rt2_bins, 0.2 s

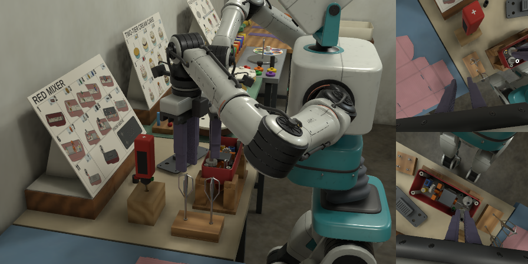R 324 120 973, 0 0 -100, -34 94 0, 12. L 348 331 1048, 0 0 -100, -35 -94 0, 30. Base. Camera 114 1247 1549, 20 -89 -41, -97 -23 1

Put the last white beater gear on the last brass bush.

0 128 128 120 128 128 128 254 128 128 128 128 128 128 195 128 128 128
